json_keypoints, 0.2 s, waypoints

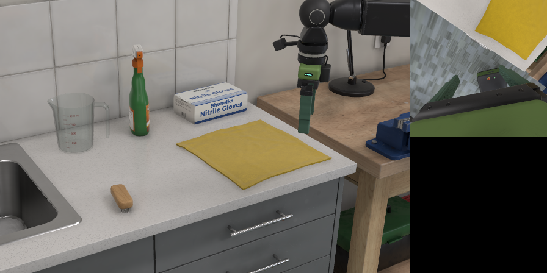R 671 112 1137, 0 0 -100, 0 -100 0, 110. Camera 572 1633 1777, 20 -89 -42, -97 -23 2
{"arm": {"points": [670.9, 112.4, 1256.8, 670.9, 177.4, 1136.8, 671.0, 47.4, 1136.8]}}

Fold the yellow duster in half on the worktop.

{"arm": {"points": [670.9, 112.4, 1256.8, 670.9, 173.1, 1136.8, 671.0, 51.7, 1136.8]}}
